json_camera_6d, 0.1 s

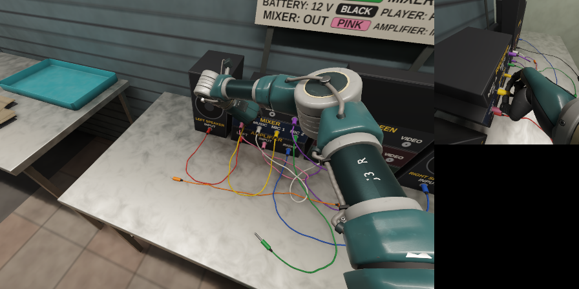R 117 -104 720, 20 22 95, 92 30 -26, 2, tips 18 33 106, 19 56 108, 7 45 62, -10 43 56, -22 42 50. Base. Camera 651, 0 -67 -74
{"arm": {"position": [0.117, -0.104, 0.720], "rotation": [0.346, -0.927, 0.143, 0.917, 0.302, -0.261], "gripper": 0.002, "thumb": [0.018, 0.033, 0.106], "index": [0.019, 0.056, 0.108], "middle": [0.007, 0.045, 0.062], "ring": [-0.010, 0.043, 0.056], "little": [-0.022, 0.042, 0.050]}, "base": [0.000, 0.000, 0.000]}

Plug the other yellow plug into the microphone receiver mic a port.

{"arm": {"position": [0.119, -0.108, 0.723], "rotation": [0.344, -0.928, 0.143, 0.918, 0.301, -0.260], "gripper": 0.001, "thumb": [0.020, 0.047, 0.099], "index": [0.023, 0.038, 0.096], "middle": [0.007, 0.045, 0.062], "ring": [-0.010, 0.043, 0.056], "little": [-0.022, 0.042, 0.051]}, "base": [0.000, 0.000, 0.000]}
